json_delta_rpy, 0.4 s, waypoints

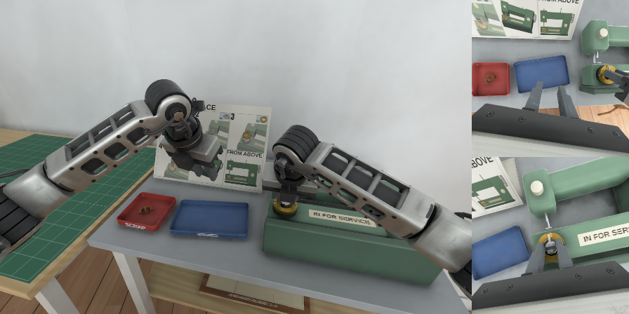R 566 -28 135, 43 -3 -90, -7 -100 0, 23. L 540 166 205, 40 -11 -91, -27 -96 0, 30. Camera 129 17 497, 85 16 -50, 18 -98 0

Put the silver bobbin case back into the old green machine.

{"right": {"position": {"x": 0.0, "y": 0.0, "z": -4.0}, "rotation": {"roll": -0.1, "pitch": 0.1, "yaw": 0.0}, "grip": 0.18}, "left": {"position": {"x": -0.2, "y": -0.3, "z": 0.3}}}
